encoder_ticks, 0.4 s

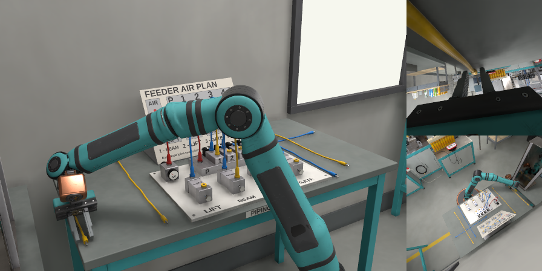R joints -64 20 94 42 102 -132, 222 658 15, -81 -15 -57, 18 -98 0, 26. Camera -724 596 623, 90 -27 -35, -29 -96 -3
1323,2281,3117,2531,3211,549,26

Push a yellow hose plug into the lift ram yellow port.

1324,2280,3117,2530,3208,546,0
